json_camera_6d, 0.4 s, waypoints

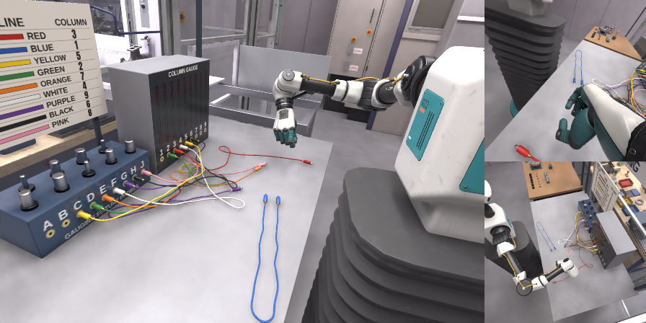R 190 -56 993, 28 89 36, -30 44 -85, 11, tips 17 28 107, 17 65 107, 7 43 74, -10 41 66, -22 39 60. Base. Camera 515, 8 -87 -48
{"arm": {"position": [0.190, -0.056, 0.993], "rotation": [0.910, -0.133, -0.393, -0.303, 0.435, -0.848], "gripper": 0.011, "thumb": [0.017, 0.028, 0.107], "index": [0.017, 0.065, 0.107], "middle": [0.007, 0.043, 0.074], "ring": [-0.010, 0.041, 0.066], "little": [-0.022, 0.039, 0.060]}, "base": [0.000, 0.000, 0.000]}

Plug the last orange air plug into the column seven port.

{"arm": {"position": [0.190, -0.056, 0.993], "rotation": [0.910, -0.133, -0.393, -0.303, 0.435, -0.848], "gripper": 0.011, "thumb": [0.017, 0.029, 0.107], "index": [0.018, 0.066, 0.108], "middle": [0.007, 0.044, 0.074], "ring": [-0.010, 0.040, 0.065], "little": [-0.021, 0.039, 0.060]}, "base": [-0.029, -0.038, 0.130]}
